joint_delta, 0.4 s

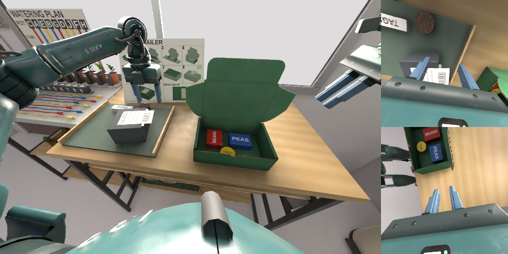R joints 89 60 -56 88 111 -109 128, 455 -304 193, 0 42 -91, 100 -1 0, 24. L joints 101 41 -86 84 -83 102 -135, 514 228 116, -1 0 -100, 1 -100 0, 69. Torso joints 257. Base. Head 8 43. Camera 111 12 370, 72 10 -68, 14 -99 0

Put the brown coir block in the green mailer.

L494460488278453494320500 B500500500 E499500
